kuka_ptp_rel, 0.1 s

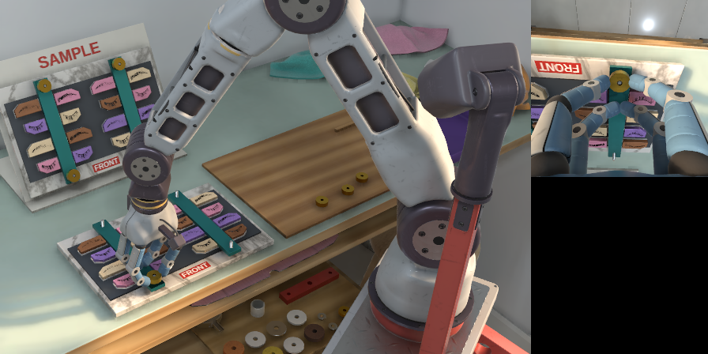R joints -20 27 123 -5 27 -46, 735 148 45, 6 -2 -100, 34 94 0, 20, tips 18 -17 146, 18 18 146, -18 7 143, -18 -6 143. Torso joints 383. Base. Camera 94 1056 1051, 34 -73 -59, -89 -46 5

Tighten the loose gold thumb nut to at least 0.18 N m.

PTP_REL {A1 0.06, A2 -0.06, A3 0.02, A4 -0.36, A5 0.74, A6 12.18}
GRIP(4.4)
